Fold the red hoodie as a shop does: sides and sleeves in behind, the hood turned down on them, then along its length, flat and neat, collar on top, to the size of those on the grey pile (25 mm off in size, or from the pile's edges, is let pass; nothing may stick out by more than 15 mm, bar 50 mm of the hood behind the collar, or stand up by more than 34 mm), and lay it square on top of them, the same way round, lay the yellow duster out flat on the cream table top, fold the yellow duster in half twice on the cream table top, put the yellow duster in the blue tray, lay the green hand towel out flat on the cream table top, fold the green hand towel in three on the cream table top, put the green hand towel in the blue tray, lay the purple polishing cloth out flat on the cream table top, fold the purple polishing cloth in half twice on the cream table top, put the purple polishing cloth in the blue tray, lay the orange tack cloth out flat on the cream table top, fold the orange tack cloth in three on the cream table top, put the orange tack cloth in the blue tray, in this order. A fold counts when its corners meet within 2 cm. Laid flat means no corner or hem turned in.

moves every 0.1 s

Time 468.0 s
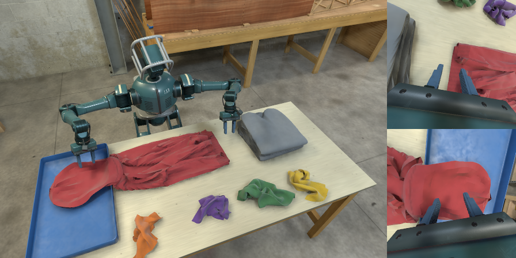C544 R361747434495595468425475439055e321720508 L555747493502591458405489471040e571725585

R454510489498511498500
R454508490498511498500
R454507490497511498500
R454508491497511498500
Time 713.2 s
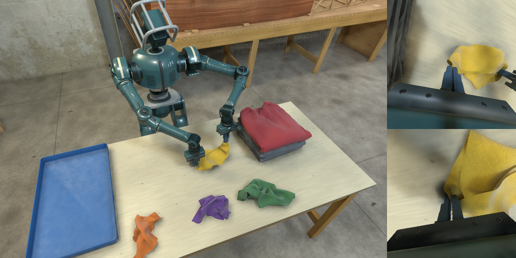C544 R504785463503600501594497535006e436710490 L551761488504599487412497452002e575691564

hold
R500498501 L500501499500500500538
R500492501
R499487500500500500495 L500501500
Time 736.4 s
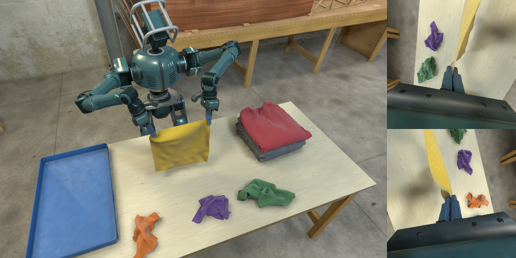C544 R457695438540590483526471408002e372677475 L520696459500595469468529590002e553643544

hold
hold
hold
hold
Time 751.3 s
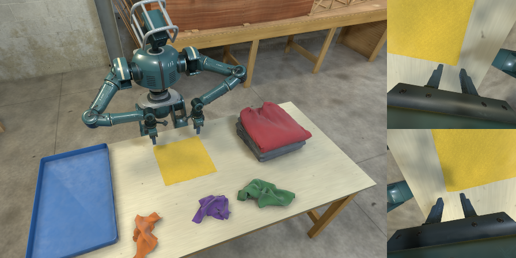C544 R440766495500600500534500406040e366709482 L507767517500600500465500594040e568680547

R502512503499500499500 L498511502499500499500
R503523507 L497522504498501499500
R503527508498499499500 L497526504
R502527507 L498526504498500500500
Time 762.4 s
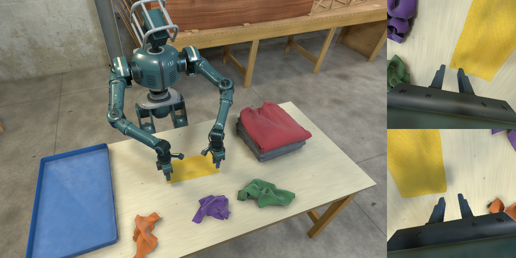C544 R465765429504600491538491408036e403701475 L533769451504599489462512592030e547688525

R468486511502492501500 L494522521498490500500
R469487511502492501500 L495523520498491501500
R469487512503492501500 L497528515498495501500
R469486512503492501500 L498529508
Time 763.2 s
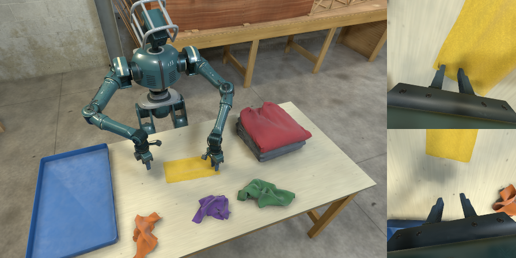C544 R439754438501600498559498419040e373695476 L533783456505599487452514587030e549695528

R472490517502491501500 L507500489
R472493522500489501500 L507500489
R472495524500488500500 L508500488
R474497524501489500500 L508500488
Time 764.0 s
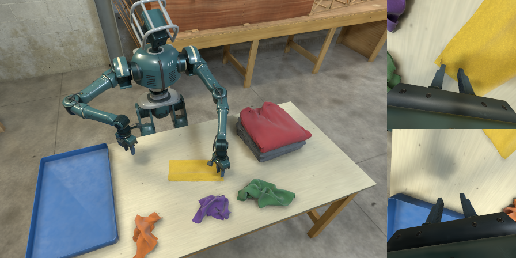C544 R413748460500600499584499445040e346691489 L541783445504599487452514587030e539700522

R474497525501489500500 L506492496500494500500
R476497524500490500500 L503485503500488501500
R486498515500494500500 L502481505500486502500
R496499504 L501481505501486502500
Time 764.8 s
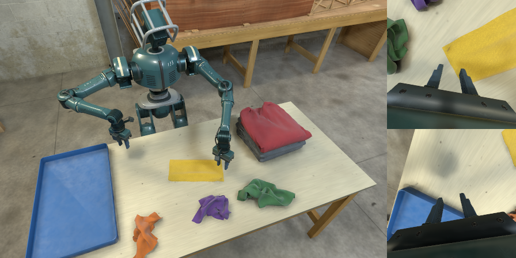C544 R405747468501600500589499455040e336688498 L543768448504599490422509562040e547691525

L500489503500492501500
hold
hold
hold
L499504495497505497500e497498497
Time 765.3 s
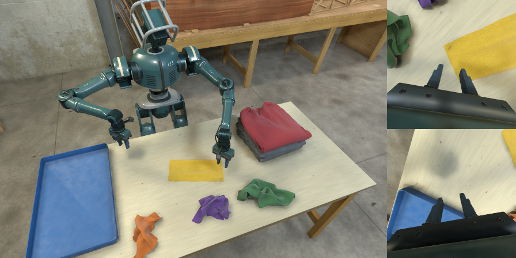C544 R405747467501600500589499455040e336688498 L542767449504599490419509558040e548689526

L498508490495510493500
L496509489494511491500
L496510490493511491500
L497508489493511492500
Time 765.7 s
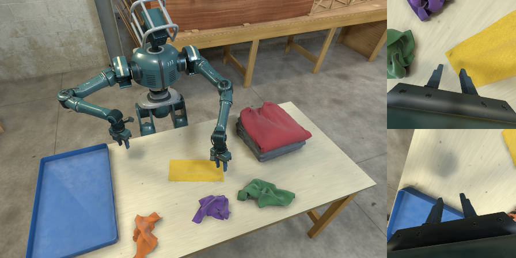C544 R405747467501600500589499455040e336688498 L541770444514597480432524569040e546689525

L497508490493511492500
L497508490493511491500
L497510490494510492500
L501516490496506495500
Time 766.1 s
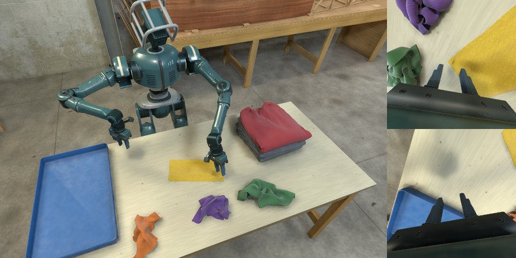C544 R405747467501600500589499455040e336688498 L540774440522592468448539576040e544691523

L505520491
L505514492
L505504493
L505500492
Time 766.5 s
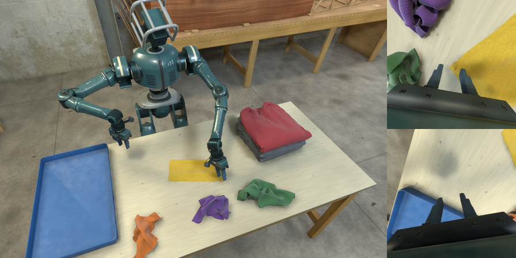C544 R405747467501600500589499455040e336688498 L542780436523591466450541576040e539696522

L504501491
L504501491
L505501493
L505500493
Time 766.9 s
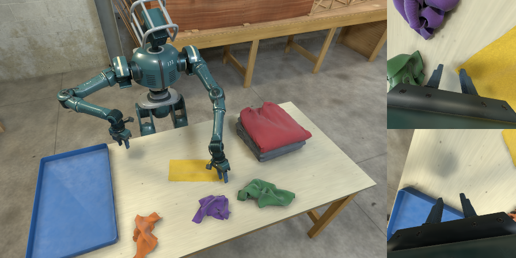C544 R405747467501600500589499455040e336688498 L544780433522591466449540576040e535699520

L504500493
L502501496
hold
hold
hold
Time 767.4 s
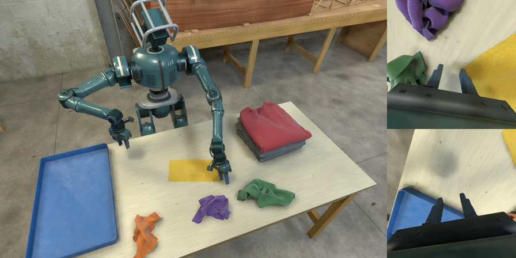C544 R405747467501600500589499455040e336688498 L545781431522591466449541576040e531701519

hold
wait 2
L500502500
L500503500
hold
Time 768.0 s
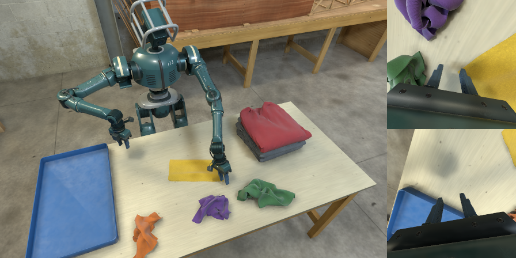C544 R405747467501600500589499455040e336688498 L545781431523591466449541576040e531702519

L500502500
L500503500
L500503500
L500504500
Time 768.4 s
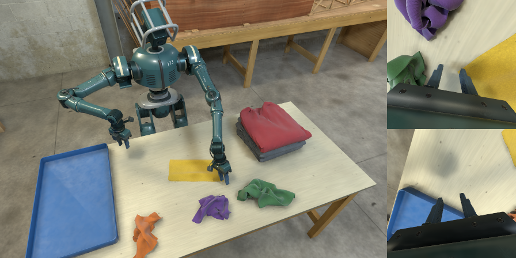C544 R405747467501600500589499455040e336688498 L545781431522591466449541576040e530702519

hold
hold
L500496506502494503500
L501488511503489506500
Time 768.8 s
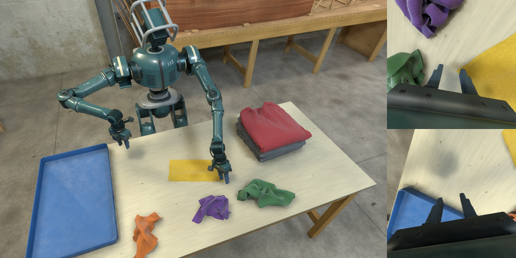C544 R405747467501600500589499455040e336688498 L545780432521593469444537574040e531701519

L501482512503487507500
L500480512503486508500
L500480512503486508500
L500481512504487507500
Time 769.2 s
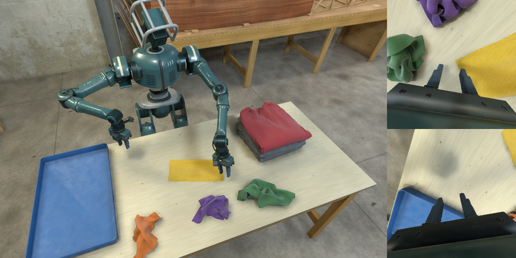C544 R405747467501600500589499455040e336688498 L546772437517596476428528563040e539694521

L500482512504487507500
L500483510503487507500
L500489506502492504500
hold
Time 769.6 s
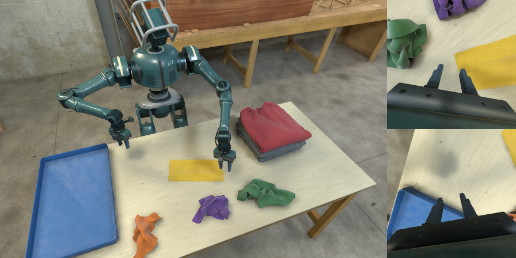C544 R405747467501600500589499455040e336688498 L546765441512598483416519550040e544690523

hold
hold
L499504505502494502505
L498507509503488505500
L498508509504487506500
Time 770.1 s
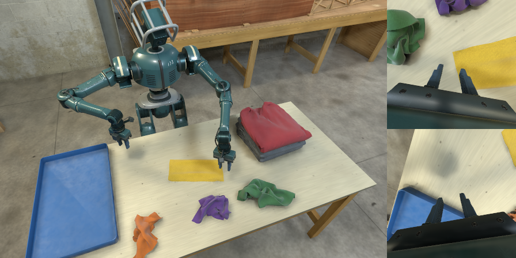C544 R405747467501600500589499455040e336688498 L545767443509599486411515543040e543691523

L499508509504487505500
L497508510504486505505
L497507510504486505505
L498507510504487505497
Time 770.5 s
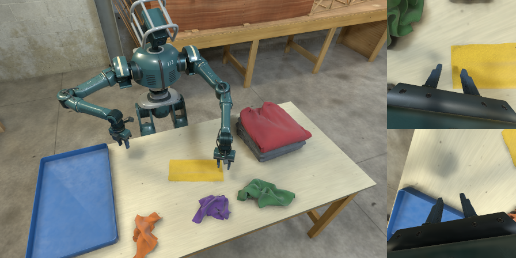C544 R405747467501600500589499455040e336688498 L544770447504600493404506526045e543693523

L498508510504487505500
L498508509504486505500
L497508508504487505500
L498514505502492503500
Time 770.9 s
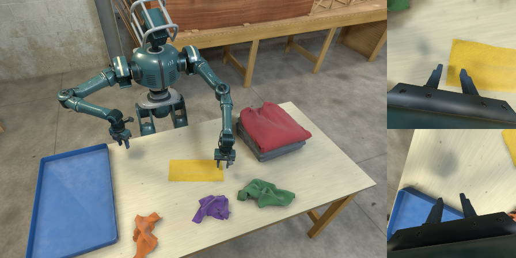C544 R405747467501600500589499455040e336688498 L543774452496600500400496503042e543695523

L499520502
L500522500
L501521499
L500513500
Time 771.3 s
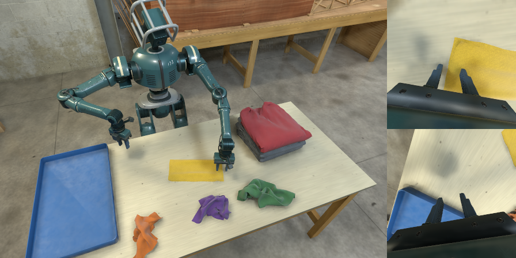C544 R405747467501600500589499455040e336688498 L543783452495600500400495501042e538702522

L500504500
L501500500500500500500
L500500500
hold
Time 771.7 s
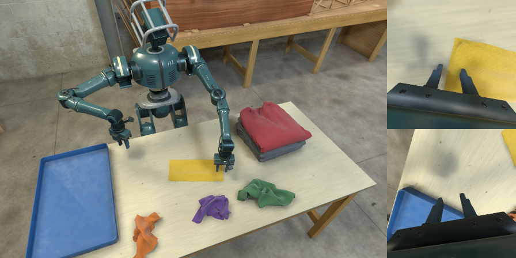C544 R405747467501600500589499455040e336688498 L543784452495600500400495501042e537702522

L500502500
L500503500
L499503500
L499504500
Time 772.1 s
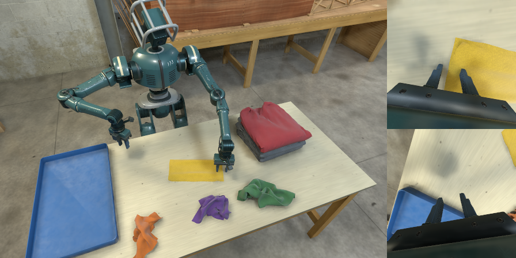C544 R405747467501600500589499455040e336688498 L543785452496600500400496501042e536703522

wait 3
L499503500
hold
hold
L499503500500500501495
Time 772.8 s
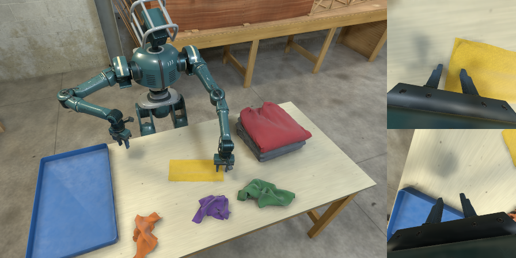C544 R405747468501600500589499455040e336688498 L543785452496600500400496501042e536703522

L497503500
L494503500500501501494
L493503500
L494503500500500501494
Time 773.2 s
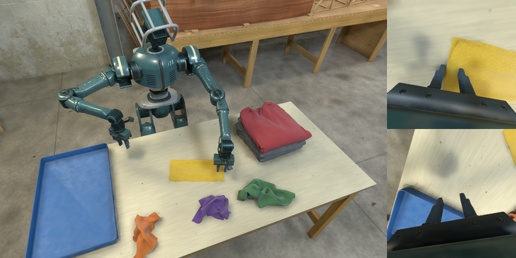C544 R405747467501600500589499455040e336688498 L543785452496600500400496501032e536703522

L494503500
L495503501500500501492
L495503501
L496503501500500501493
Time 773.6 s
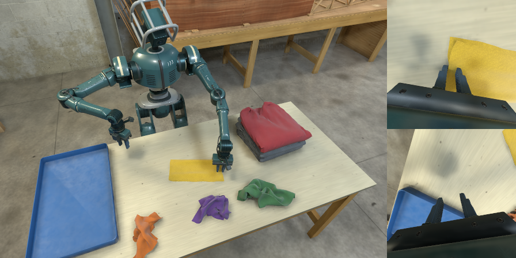C544 R405747467501600500589499455040e336688498 L541785452495600500400495501020e537702522

L496503500
L496504500500500501493
L496504501
L495504501
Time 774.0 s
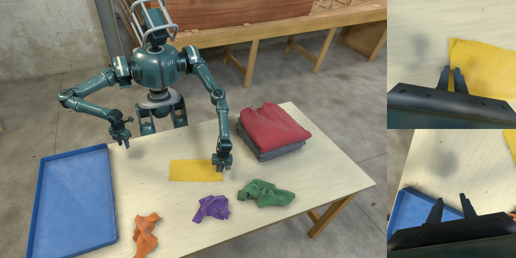C544 R405747468501600500589499455040e336688498 L540784452494600499400494501013e537702522

L496504501
L496504501501500500494
L497504501
L497505501501501500495
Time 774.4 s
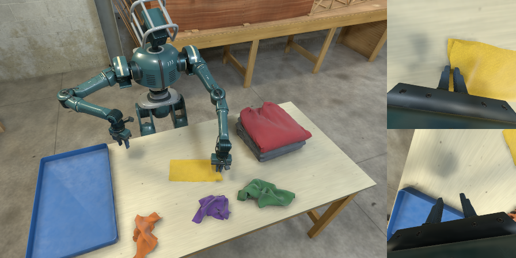C544 R405747468501600500589499455040e336688498 L539784452494600500400494500011e537702522

L498504501500501500495
L498505501500500500495
hold
hold
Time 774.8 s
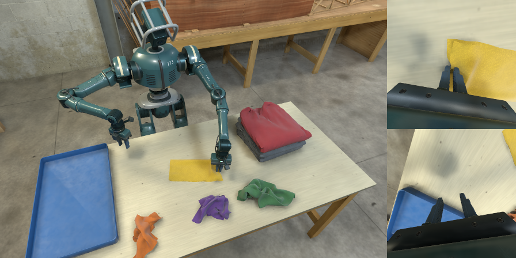C544 R405747468501600500589499455040e336688498 L538784452494600500400494501009e537702522

hold
L497497502501500499500
L495488502501500497500
L495483501500500496500
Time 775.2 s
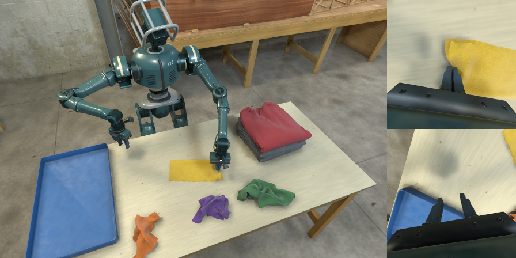C544 R405747467501600500589499455040e336688498 L537780452497600501400497501002e539699522

L497482501500500496500
L499488501
L499497500
hold
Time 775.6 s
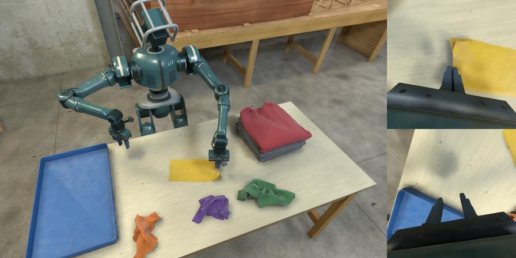C544 R405747467501600500589499455040e336688498 L536776452500600501400500501002e542696523

hold
hold
hold
hold
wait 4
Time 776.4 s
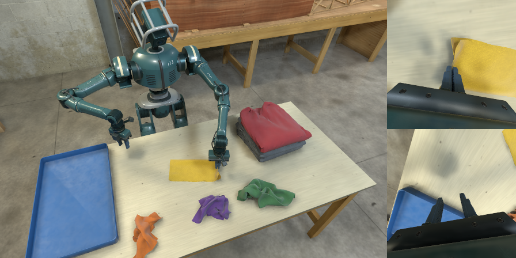C544 R405747467501600500589499455040e336688498 L536776452500600501400500501002e542696523

L493489500500500498500
L485479500500500496500
L482475500500499496500
L482477500500499497500
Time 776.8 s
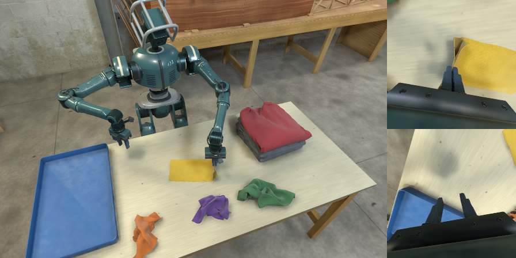C544 R405747467501600500589499455040e336688498 L531769452504600500400504500002e543690522

L479480500500500497500
L475482501500500497500
L474484502500500496500
L474485501500500496500
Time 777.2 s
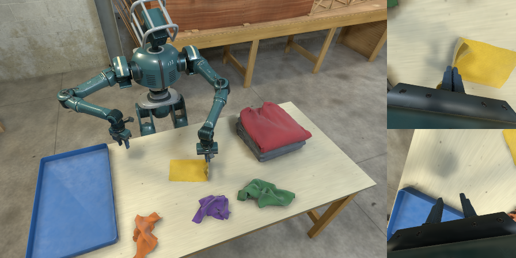C544 R405747467501600500589499455040e336688498 L521760452509600500400509500002e540684520

L472488501500500497500
L469491500500500497500
L468494500500500497500
L469495499500500497500
